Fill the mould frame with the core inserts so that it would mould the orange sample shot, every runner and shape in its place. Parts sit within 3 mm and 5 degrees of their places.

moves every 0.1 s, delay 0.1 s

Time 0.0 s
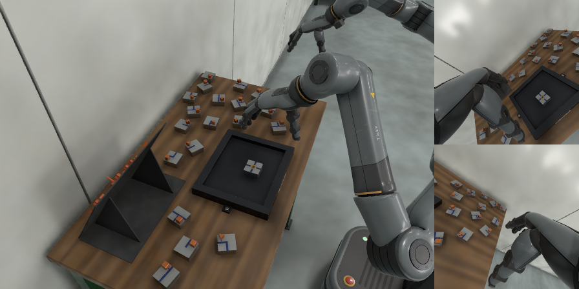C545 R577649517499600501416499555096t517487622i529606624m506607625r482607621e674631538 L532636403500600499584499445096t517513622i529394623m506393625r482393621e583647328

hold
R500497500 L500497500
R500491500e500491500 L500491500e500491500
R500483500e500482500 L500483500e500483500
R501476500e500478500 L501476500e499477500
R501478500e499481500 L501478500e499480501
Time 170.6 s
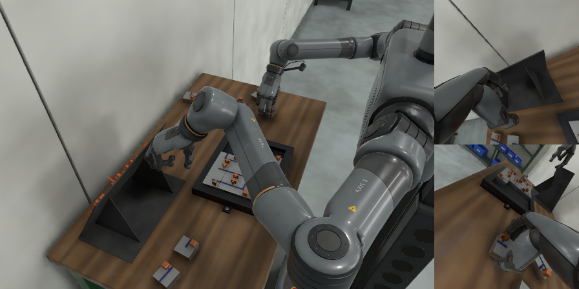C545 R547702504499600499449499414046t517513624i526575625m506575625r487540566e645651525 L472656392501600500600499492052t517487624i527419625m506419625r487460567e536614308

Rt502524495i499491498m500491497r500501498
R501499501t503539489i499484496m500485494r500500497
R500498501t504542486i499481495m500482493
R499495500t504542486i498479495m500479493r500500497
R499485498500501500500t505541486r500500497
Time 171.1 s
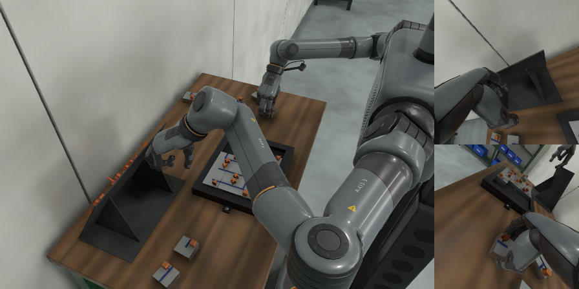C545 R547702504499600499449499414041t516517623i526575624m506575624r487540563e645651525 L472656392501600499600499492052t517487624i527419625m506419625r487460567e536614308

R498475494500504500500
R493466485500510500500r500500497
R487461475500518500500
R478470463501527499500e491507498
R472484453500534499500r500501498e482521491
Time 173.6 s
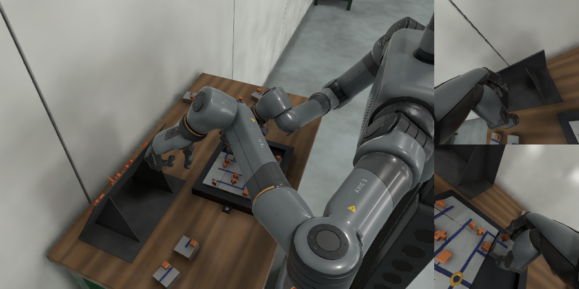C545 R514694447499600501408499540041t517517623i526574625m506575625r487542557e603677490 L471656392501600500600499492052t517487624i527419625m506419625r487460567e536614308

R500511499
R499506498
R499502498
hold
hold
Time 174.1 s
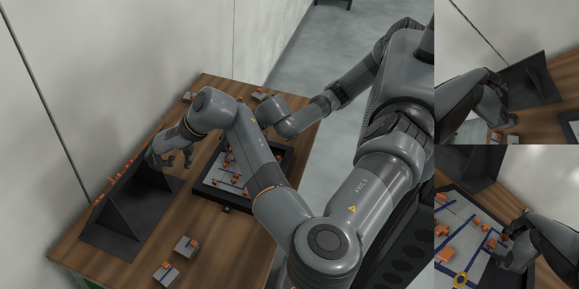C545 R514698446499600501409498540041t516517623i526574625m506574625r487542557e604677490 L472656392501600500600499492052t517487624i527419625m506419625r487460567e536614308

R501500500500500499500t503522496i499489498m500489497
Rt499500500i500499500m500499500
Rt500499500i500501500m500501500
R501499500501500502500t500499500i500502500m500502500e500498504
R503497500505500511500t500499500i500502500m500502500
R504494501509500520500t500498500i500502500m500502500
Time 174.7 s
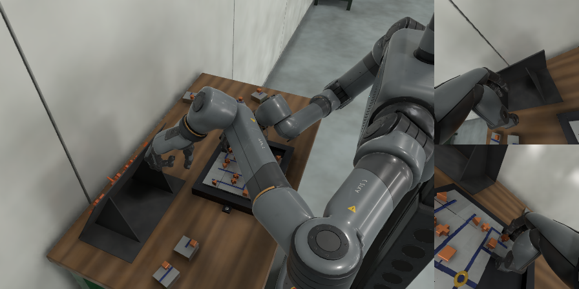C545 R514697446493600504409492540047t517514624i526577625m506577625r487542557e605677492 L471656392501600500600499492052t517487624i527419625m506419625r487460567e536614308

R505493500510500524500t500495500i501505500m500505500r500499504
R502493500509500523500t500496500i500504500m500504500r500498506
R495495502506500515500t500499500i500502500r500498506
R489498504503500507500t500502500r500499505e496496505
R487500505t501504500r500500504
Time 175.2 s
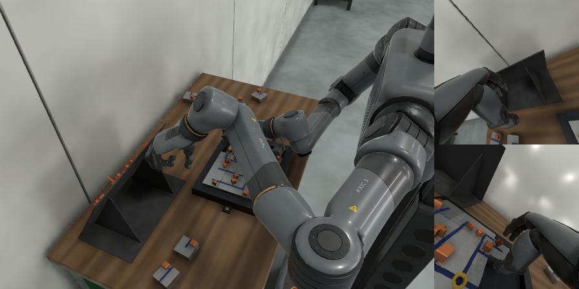C545 R512694448463591517417459537056t516509624i527581625m506581625r487540564e610676496 L472656392501600500600499492052t517487624i527419625m506419625r487460567e536614308

R490500505t501505500
R495500503
Rt500505500
hold
Rt500506500
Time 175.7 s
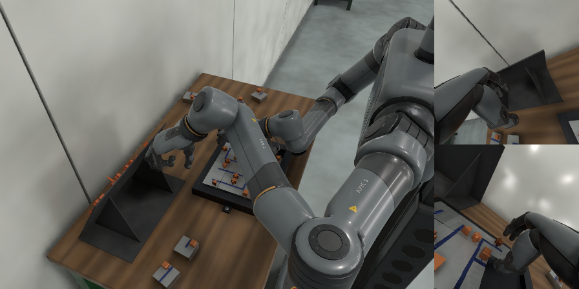C545 R510694449462591517417459537055t517510624i527581625m506581625r487540566e608676497 L472656392501600500600499492052t517487624i527419625m506419625r487460567e536614308

R499498501t501505500i500502500m500502500
R500491501
R500483501
R499476503500500499500
R496475505499500498500t500501500
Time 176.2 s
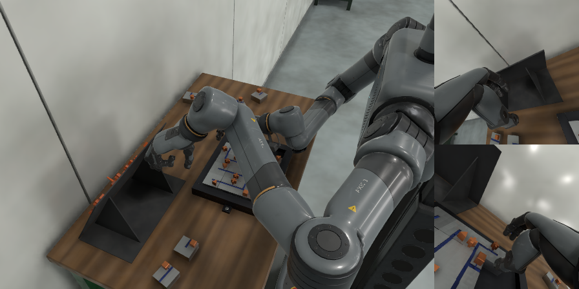C545 R510688449463591517417459537053t518514624i527583625m506583625r487540566e607675496 L472656392501600500600499492052t517487624i527419625m506419625r487460567e536614308

R485483512498501496500t499497500e486494503
R474495521497501494500e482491504
R464501531496502491500e479489504
R456504538495502489500e475486502
R452503541494502488500e470482501
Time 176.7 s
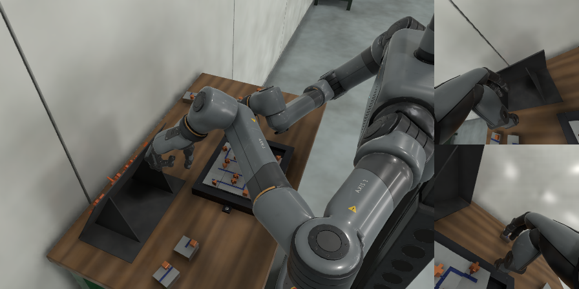C545 R495685462476596512413473541056t517511624i527583625m506583625r487540566e597670498 L472656392501600500600499492052t517487624i527419625m506419625r487460567e536614308

R450503541494502488500e465478499
R452503539494502489500e464476497
R457505536495502490500e467475496
R467511529496502492500
R477516521497501495500
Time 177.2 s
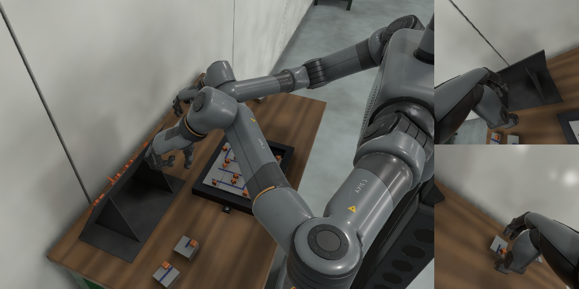C545 R473687480496600503411495546056t517511624i527583625m506583625r487540566e582660497 L471656392501600500600499492052t517487624i527419625m506419625r487460567e536614308

R488516512498501498500
R495513505
R499508500
R500503500
hold
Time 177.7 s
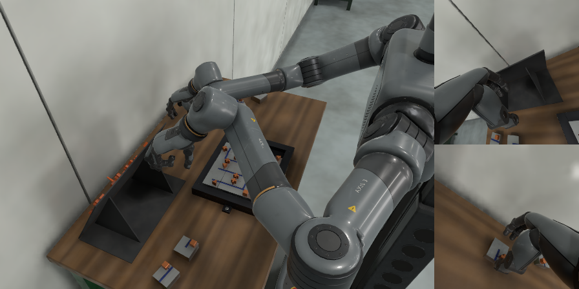C545 R468694484499600500412499547056t517511624i527583625m506583625r487540566e577657494 L472656392501600500600499492052t517487624i527419625m506419625r487460567e536614308

hold
R500510501
R500520501
R500521500
R500514500
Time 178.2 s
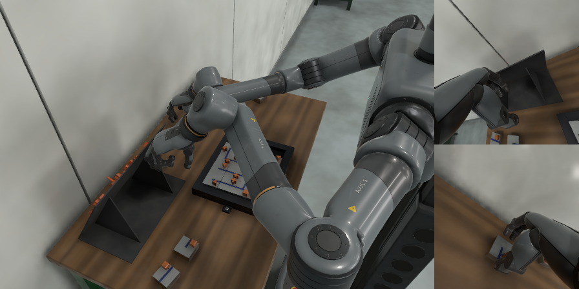C545 R468700484499600501412499547056t517511624i527583625m506583625r487540566e578658493 L472656392501600500600499492052t517487624i527419625m506419625r487460567e536614308

R500507500
hold
hold
hold
Rt500505500i500495500m500495500
hold
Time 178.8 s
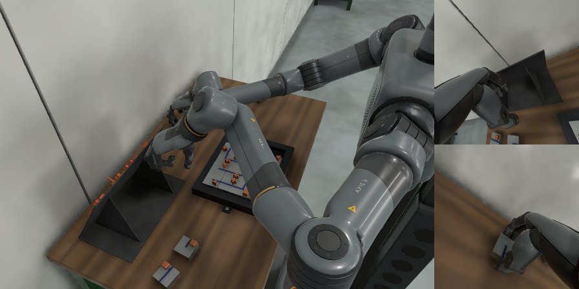C545 R468702484499600501412499547056t517511624i527583625m506583625r487540566e578659492 L472656392501600500600499492052t517487624i527419625m506419625r487460567e536614308

Ri500495500m500495500
Rt500504500i500495500m500495500
Rt500499500i500495500m500495500
Rt500500499i500499500m500499500
Rt501515498i499493499m500493498r500500499
R501500500t503532492i499486497m500487495r500500497
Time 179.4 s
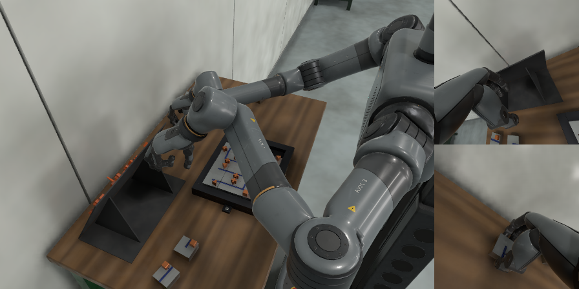C545 R468702484499600501412499547044t517515623i526576625m506576625r487540566e578659492 L471656392501600500600499492052t517487624i527419625m506419625r487460567e536614308

Rt504542486i498480495m500481493
Rt504540487r500500497
Rt504541486i498478494m500479493r500500497
hold
R500499500r500500497
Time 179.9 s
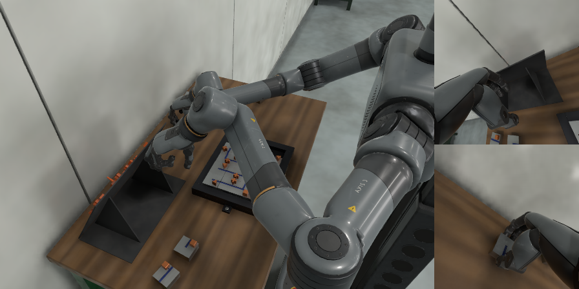C545 R468702484499600501412499547041t516518623i526575625m506575624r487540561e578659492 L472656392501600500600499492052t517487624i527419625m506419625r487460567e536614308

R500498500
R501492499r500501497
R502483498
R509472494500499500500
R521462488t506541486r500501499
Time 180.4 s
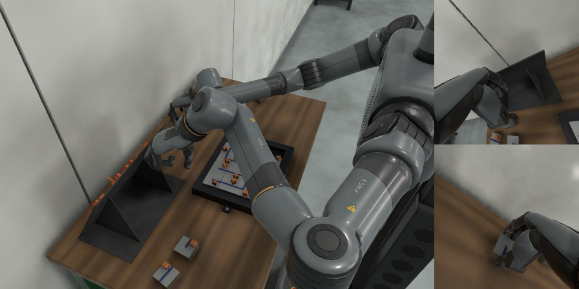C545 R469696483499600500411499547041t516518623i526575625m506575624r487541558e579659494 L471656392501600499600499492052t517487624i527419625m506419625r487460567e536614308

R535464481500499500500e518508514
R548474474500498500500e525514513
R556486471500498499500e530519509
R559493470500498499500e533521505
R559497470500498499500e533520502
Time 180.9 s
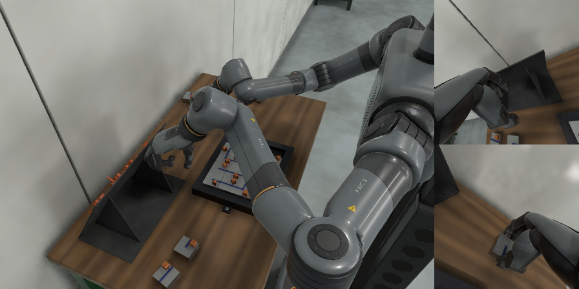C545 R494685470498600500410498544041t516518624i526575625m506575624r487542557e593667499 L471656392501600500600499492052t517487624i527419625m506419625r487460567e536614308

R558499469500498499500e531517500
R550500473500498499500
R539502480500498499500
R525505488
R513507494
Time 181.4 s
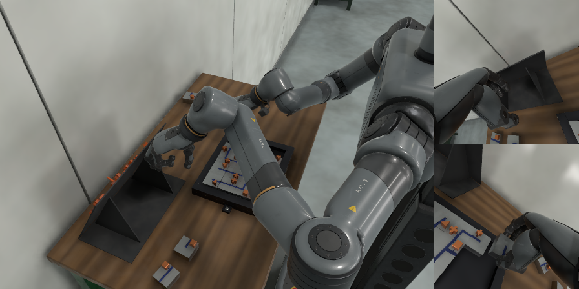C545 R517686458498600501409498541041t516517624i526575624m506575624r487542557e606674499 L472656392501600500600499492052t517487624i527419625m506419625r487460567e536614308

R505506497
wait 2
R500498500
hold
R500500500
R501502500500500499500
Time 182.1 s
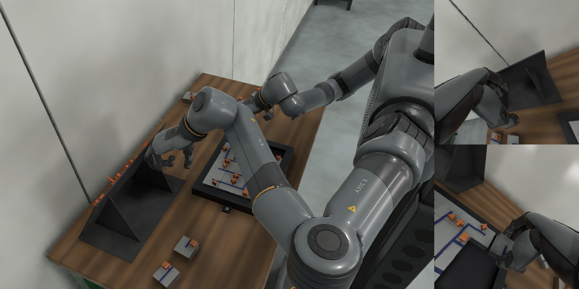C545 R519688458499600501409499541041t516517624i526575624m506575624r487542557e608674499 L471656392501600500600499492052t517487624i527419625m506419625r487460567e536614308

R501503500
R501503500
R501504500
R501504501
R501504500
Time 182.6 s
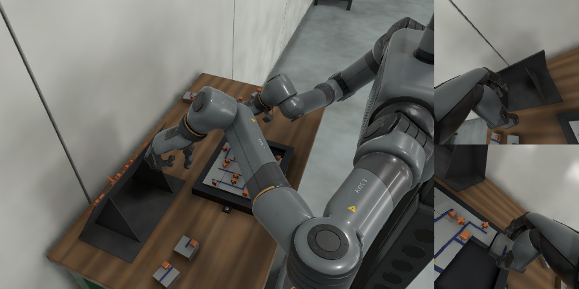C545 R519690458500600501409500541041t516517624i526575624m506575624r487542557e609675499 L471656392501600500600499492052t517487624i527419625m506419625r487460567e536614308

R501504500
R501504500
R500504499
R500504499
R500504499
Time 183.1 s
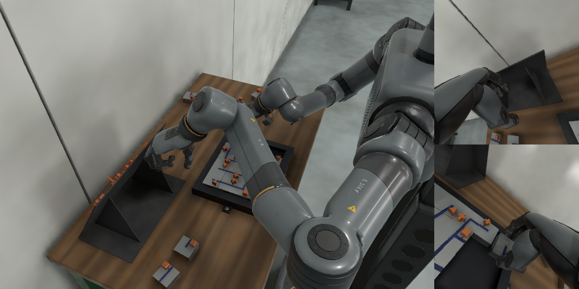C545 R519693458500600501409500541041t516517624i526575624m506575624r487542557e610675499 L471656392501600500600499492052t517487624i527419625m506419625r487460567e536614308

R500504499
R500504499
R500504500
R501504500
R501504500
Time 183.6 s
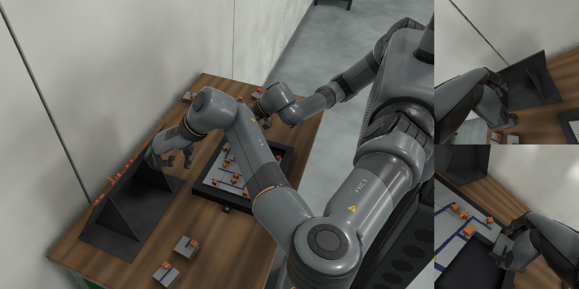C545 R519696458500600501409500541041t516517624i526575624m506575624r487542557e611676499 L471656392501600500600499492052t517487624i527419625m506419625r487460567e536614308

R500504500t507541485r500501499
hold
hold
Rt505540487i498480495m500481494
R500500500t502520496i499490498m500491497
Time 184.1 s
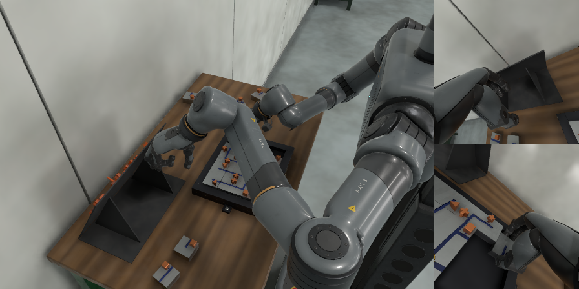C545 R519698458500600501409500541041t518518624i526575624m506575624r486543556e611676498 L472656392501600500600499492052t517487624i527419625m506419625r487460567e536614308

Rt499500500i500500501m500500501
Rt500499500i500501500m500501500
R501499500500501502500t500499500i500501500m500502500
R503497500505501511500t500499499i500502499m500502499e510499507
R504494500510500520500t500498500i500503500m500503500
R504492500512500524500t500494500i501506500m500505500r500498504
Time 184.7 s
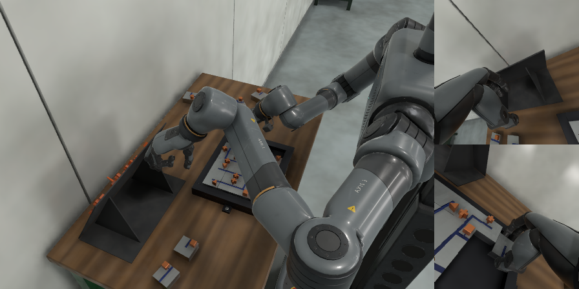C545 R519697458489599506410488542048t517514623i526578624m506578624r486543556e615675501 L471656392501600500600499492052t517487624i527419625m506419625r487460567e536614308

R502492499511500523500t500496500i500504500m500503500r500499505
R495496501507499515500t499499500i500501500r500499505
R489499504503499507500t499502500r500499506
R487500506t500504500r500499505
R489500506t500504500r500499504
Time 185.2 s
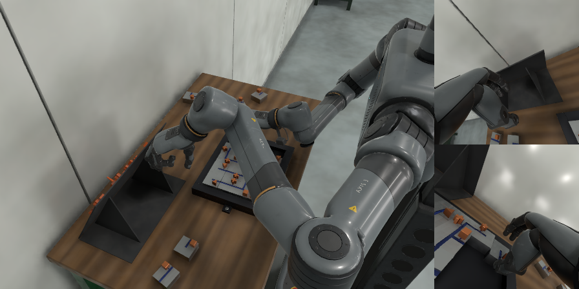C545 R517694458463591518417459537056t517509623i527581625m506581624r487541562e619675503 L472656392501600500600499492052t517487624i527419625m506419625r487460567e536614308

Rt500504500
hold
R499500501t500506500
Rt500507500
R499498501 L500501501t500502500i500498500m500498500
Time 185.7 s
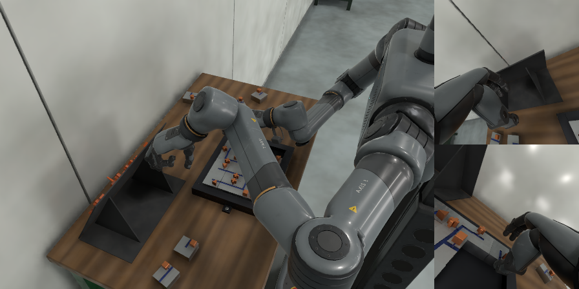C545 R515694460463591518417459537056t516509623i527581625m506581624r487540566e618675503 L472656392501600500600499492052t517487624i527419625m506419625r487460567e536614308

R500491501t501508500e497497503 L502506501499497501500
R501482501t501508500e495496504 L506514502497493503500
R502474504t501509500 L511527501494486505500
R505471509499501499500t500501500 L516539499492479506500
R508474519499502498500t500497500 L514544490492472507500
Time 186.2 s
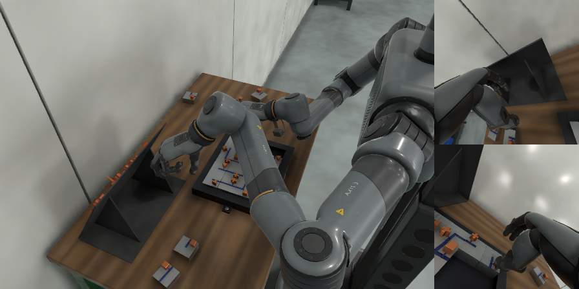C545 R515686461462591517417459538048t517517624i527581625m506581624r487540566e616674504 L475664392497600493600504507056t517489624i527417625m506417625r487460567e533619310

R511478530499503497500t499495500 L510545479494467506500
R515478543498505495500e517487520 L504539466498465503500e502523506
R517477551497505495500e521483524 L500529457503465501500e509511495
R518474555497505495500e524482524 L498521452507465499500e514503487
R519473556497506494500e524482520 L498515454509468499500e516499484
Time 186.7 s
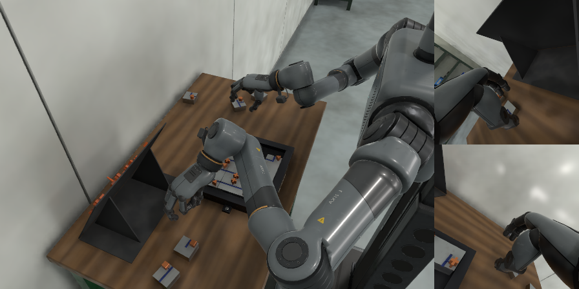C545 R523672485472595515417468546052t517513624i527581625m506581624r487540566e626666515 L478685374498599490573508568056t517489624i527417625m506417625r487460567e534634313

R519473556497506494500e524481517 L499515464508475499500
R519475556498506494500 L501518475506483499500
R519476557498506495500 L501517486504491500500
R520476555497506495500 L500513495502496500500
R520476556497506495500 L500508499
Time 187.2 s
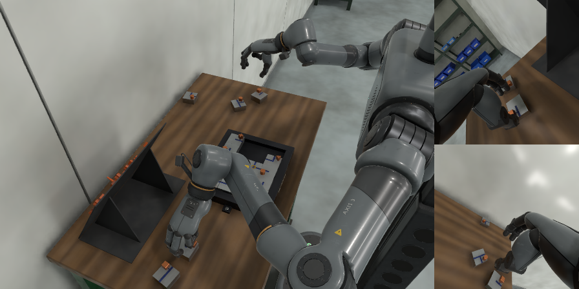C545 R534658515483598512420479556052t517513624i527581625m506581624r487540566e638657522 L478693363501600501550499586056t517489624i527417625m506417625r487460567e540635308

R520475556497505495500
R519474556496506495500
R517473555496506495500
R518472557497506495500
R519474557497505495500
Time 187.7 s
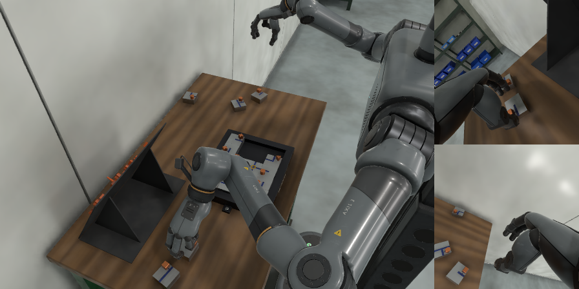C545 R544644545493600506425491565052t517513624i527581625m506581624r487540566e641651526 L478694363501600501550499586056t517489624i527417625m506417625r487460567e540635309

R517476552497505495500
R514479544497504496500e496479511
R510485531498503497500
R506491519
R503496509500502500500
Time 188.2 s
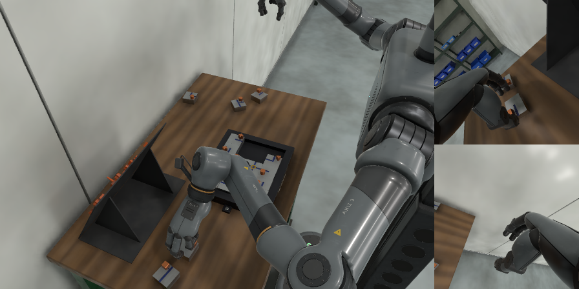C545 R551635565500600501428499570052t517513624i527581625m506581624r487540566e639642531 L478694363501600501550499586056t517489624i527417625m506417625r487460567e540635309

hold
R500500500
hold
L500502500
L500511499
L501520499
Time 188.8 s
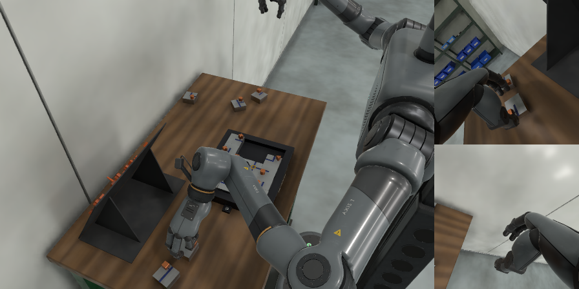C545 R551635566499600501429499571052t517513624i527581625m506581624r487540566e639642531 L478695363501600501550499586056t517489624i527417625m506417625r487460567e540636309

L501520499
L500515499
L500507500
hold
L500500500
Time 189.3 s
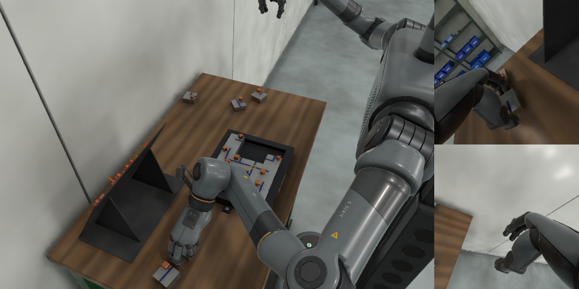C545 R551635566499600501429499571052t517513624i527581625m506581624r487540566e639642531 L478702362501600501550499586056t517489624i527417625m506417625r487460567e540639310

L500500500
Lt500497500i500502500m500503500
Lt500495500i500505500m500505500
Lt500495500m500505500
Lt500496500i500505500m500506500
Lt500496500i499505500m500506500
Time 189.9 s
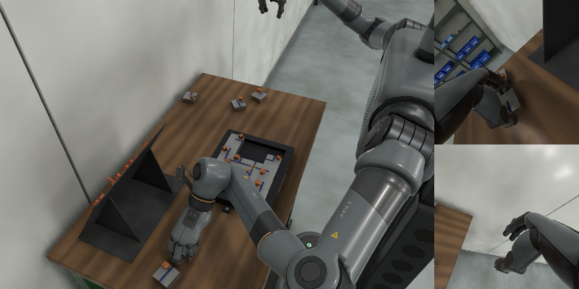C545 R551635566499600501429499571052t517513624i527581625m506581624r487540566e639642531 L478702362501600501550499586045t517484624i526423625m506423625r487460567e540639310

Lt500496500i500501500m500500499
Lt500493499i500503499m500504498
Lt502477495i499511498m500511496r500500497
Lt503463489i499519496m500519494
Lt504461486i498521495m500521493r500500497
Lt504460486i498522495m500522493r500500497
Lr500500497
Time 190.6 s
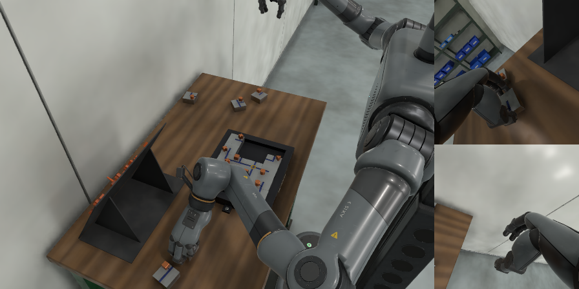C545 R551635566499600501429499571052t517513624i527581625m506581624r487540566e639642531 L478703362501600501550499586041t516481623i526424625m506424624r487460563e540639310

Lr500500497
L500498500r500500497
L500496500
L500488501500501500500r500499497
L501478505500503500500
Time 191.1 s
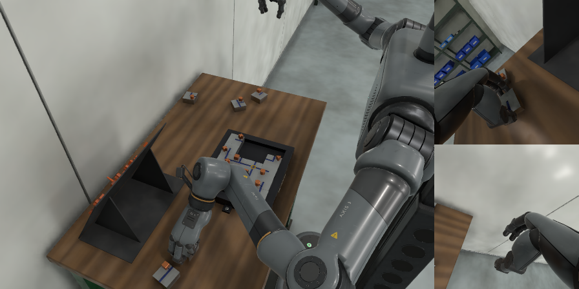C545 R551635566499600501429499571052t517513624i527581625m506581624r487540566e639642531 L478701362501600501551499586041t516482624i526424625m506424624r487459559e540638309

L502465516500509501500e494486499
L505457527500516500500t505460485r500499499e491484501
L508460540500525500500e490488504
L511471549500532500500e489493507
L512481552500535500500e489497509
